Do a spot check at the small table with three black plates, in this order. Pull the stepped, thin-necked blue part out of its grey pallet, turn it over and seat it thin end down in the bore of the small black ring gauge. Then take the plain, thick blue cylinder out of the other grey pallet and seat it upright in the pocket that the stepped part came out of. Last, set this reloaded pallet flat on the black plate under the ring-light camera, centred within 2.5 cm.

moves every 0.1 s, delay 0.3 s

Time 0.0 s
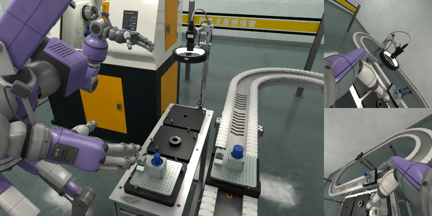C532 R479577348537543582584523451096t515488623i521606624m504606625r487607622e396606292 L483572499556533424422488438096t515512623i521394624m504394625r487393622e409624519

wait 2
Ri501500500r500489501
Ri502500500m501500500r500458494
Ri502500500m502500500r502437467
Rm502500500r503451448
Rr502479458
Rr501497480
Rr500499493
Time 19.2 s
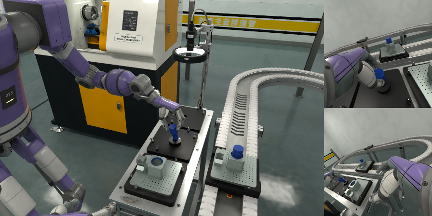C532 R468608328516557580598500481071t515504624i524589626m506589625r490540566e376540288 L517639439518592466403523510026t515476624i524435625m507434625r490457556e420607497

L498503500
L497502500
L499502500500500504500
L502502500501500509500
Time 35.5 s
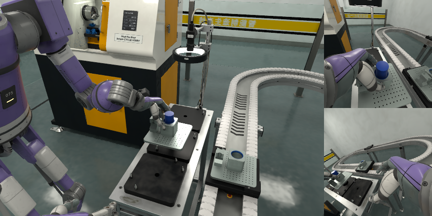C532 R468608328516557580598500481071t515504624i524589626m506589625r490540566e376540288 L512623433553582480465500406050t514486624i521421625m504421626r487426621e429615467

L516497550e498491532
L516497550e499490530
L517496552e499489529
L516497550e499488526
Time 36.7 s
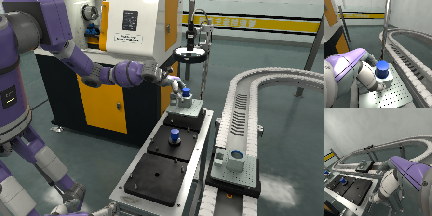C532 R468608328516557580598500481071t515504624i524589626m506589625r490540566e376540288 L532632490554582480466500406050t516486625i521421625m504421626r487427622e426605497

L500506501e500501498
hold
hold
hold
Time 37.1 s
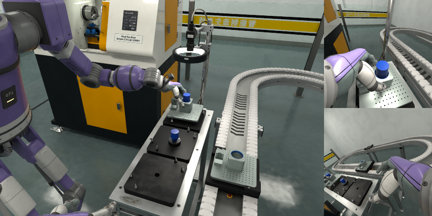C532 R468608328516557580598500481071t515504624i524589626m506589625r490540566e376540288 L533638492554582480466500406050t516486625i521421625m504421626r487427622e425605496

hold
Lt503467492
L499498500500500500500
L499499501501500501500
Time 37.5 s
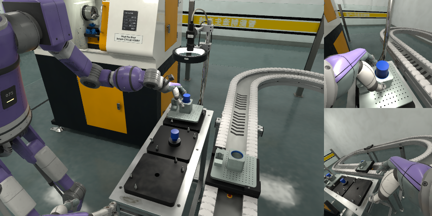C532 R468608328516557580598500481071t515504624i524589626m506589625r490540566e376540288 L533638492554582481466500406050t516486625i521421625m504421626r487427622e425606496

L499501501501500502500
L499502501
L499502500
L499502500
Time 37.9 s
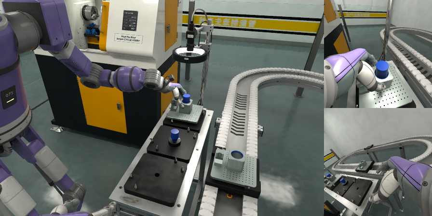C532 R468608328516557580598500481071t515504624i524589626m506589625r490540566e376540288 L533639492552583482466501406050t515486624i521421625m504421626r487427622e425605496

L498502500
L498503500
L498503500
L499503500
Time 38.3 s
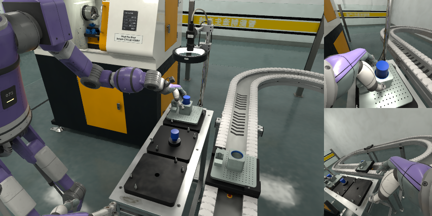C532 R468608328516557580598500481071t515504624i524589626m506589625r490540566e376540288 L533641492552583481466500406050t515486625i521421625m504421626r487427622e425606495

L499502500
L499502500
L498501500
hold
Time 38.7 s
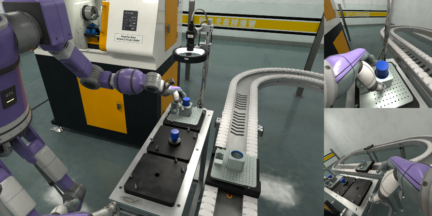C532 R468608328516557580598500481071t515504624i524589626m506589625r490540566e376540288 L533644492552583481466500406050t515486625i521421625m504421626r487427622e425606494

hold
L499501500t502474495i500515498m500508498
L499500500t500491499i500505499m500503499r500501500
Lt500501500i500499500m500499500r500499500
Lt500501500i500499500m500499500r500498500
Lt500502500i500499500m500498500r500497500
Lt500502500i500498500m500498500r500497500
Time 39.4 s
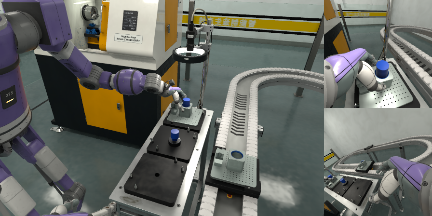C532 R468608328516557580598500481071t515504624i524589626m506589625r490540566e376540288 L533644492552583481466501406051t516487625i521420625m504420626r487427622e425606494

Lt500506500i500495500m500495500r500493500
L499499500t500509500i500490500m500490500r500486500
L496491501t499512500i500486500m500486500r500483500
L492483502t499510500r500485500
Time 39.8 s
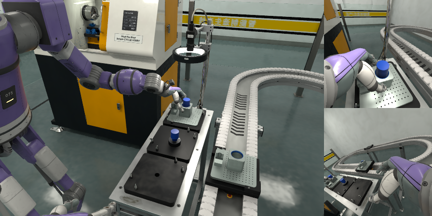C532 R468608328516557580598500481071t515504624i524589626m506589625r490540566e376540288 L533644492552583481466500406062t516492625i521415626m504416626r487421622e425606494

L485475503t499505500i500496500e489494516
L478473502
L466476499
L457481496
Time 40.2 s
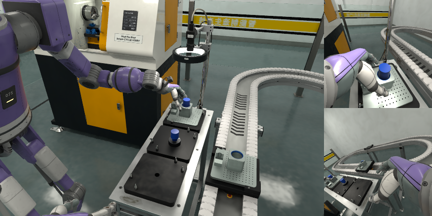C532 R468608328516557580598500481071t515504624i524589626m506589625r490540566e376540288 L529638493552583482466501406085t515503625i521403626m504403626r487404622e422605498

L453486494
L454490494e462496509
L459492495
L466494495
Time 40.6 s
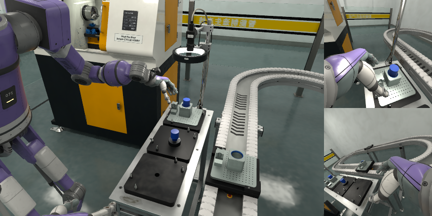C532 R468608328516557580598500481071t515504624i524589626m506589625r490540566e376540288 L513629492552583481466501406084t515503625i521404626m504403626r487403622e410605503

L474496496
L482497497
L490499499
hold
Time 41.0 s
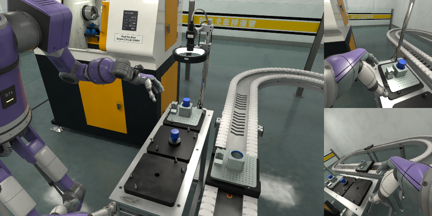C532 R468608328516557580598500481071t515504624i524589626m506589625r490540566e376540288 L498626490552583482466501406084t515503625i521404626m504403626r487403622e397603505

L500500500
hold
hold
hold
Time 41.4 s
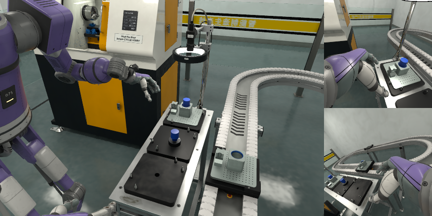C532 R468608328516557580598500481071t515504624i524589626m506589625r490540566e376540288 L496626490552583481466500406084t515503625i521404626m504403626r487403622e394603505

hold
hold
hold
hold
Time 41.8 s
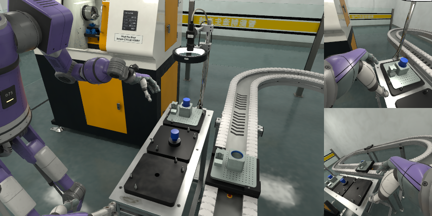C532 R468608328516557580598500481071t515504624i524589626m506589625r490540566e376540288 L496626489552583481466500406084t515503625i521404626m504403626r487403622e394603505

hold
hold
hold
hold
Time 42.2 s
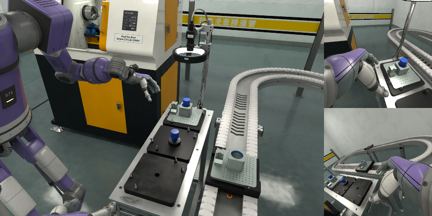C532 R468608328516557580598500481071t515504624i524589626m506589625r490540566e376540288 L496626489552583481466500406084t515503625i521404626m504403626r487403622e394603505

done
